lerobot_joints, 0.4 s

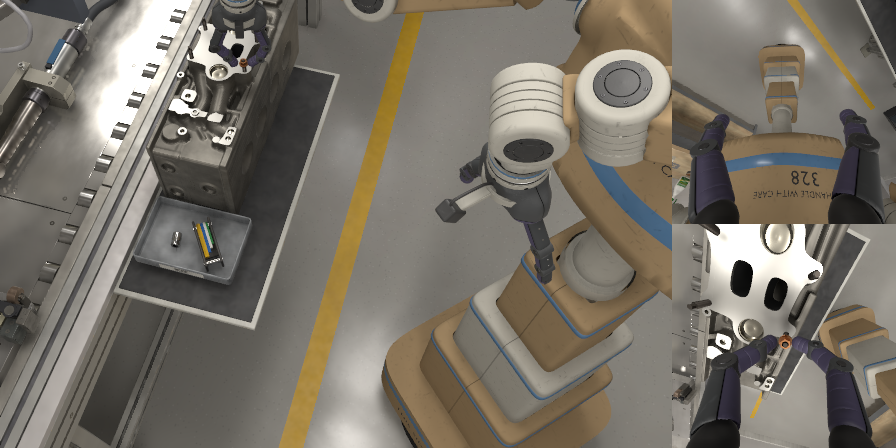R joints 48 39 48 39 -79 -105 -133, 378 -632 1118, 4 -4 -100, -90 44 -5, 16, tips 0 -16 146, 0 17 146. L joints 151 -18 -134 74 -12 80 -53, 313 -24 1416, -18 0 -98, 0 -100 0, 126, tips 0 75 146, 0 -74 147. Torso joints 760. Camera 681 193 2117, -25 -39 -88, -86 50 2
{"right_j1.pos": 47.5, "right_j2.pos": 38.5, "right_j3.pos": 47.9, "right_j4.pos": 39.4, "right_j5.pos": -79.3, "right_j6.pos": -104.9, "right_j7.pos": -132.9, "right_grip.pos": 13, "right_thumb_x.pos": 0.0, "right_thumb_y.pos": -16.1, "right_thumb_z.pos": 145.9, "right_index_x.pos": 0.0, "right_index_y.pos": 16.8, "right_index_z.pos": 146.4, "left_j1.pos": 150.6, "left_j2.pos": -17.7, "left_j3.pos": -133.8, "left_j4.pos": 74.2, "left_j5.pos": -11.8, "left_j6.pos": 79.8, "left_j7.pos": -53.0, "left_grip.pos": 100, "left_thumb_x.pos": 0.0, "left_thumb_y.pos": 74.6, "left_thumb_z.pos": 146.0, "left_index_x.pos": 0.0, "left_index_y.pos": -74.1, "left_index_z.pos": 146.5, "t1.pos": 760.3}

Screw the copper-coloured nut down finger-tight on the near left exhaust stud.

{"right_j1.pos": 47.5, "right_j2.pos": 38.5, "right_j3.pos": 47.9, "right_j4.pos": 39.4, "right_j5.pos": -79.2, "right_j6.pos": -104.9, "right_j7.pos": -132.9, "right_grip.pos": 0, "right_thumb_x.pos": 0.0, "right_thumb_y.pos": -9.5, "right_thumb_z.pos": 144.2, "right_index_x.pos": 0.0, "right_index_y.pos": 8.8, "right_index_z.pos": 143.9, "left_j1.pos": 150.6, "left_j2.pos": -17.7, "left_j3.pos": -133.8, "left_j4.pos": 74.2, "left_j5.pos": -11.8, "left_j6.pos": 79.8, "left_j7.pos": -53.0, "left_grip.pos": 100, "left_thumb_x.pos": 0.0, "left_thumb_y.pos": 74.6, "left_thumb_z.pos": 146.0, "left_index_x.pos": 0.0, "left_index_y.pos": -74.1, "left_index_z.pos": 146.5, "t1.pos": 760.3}
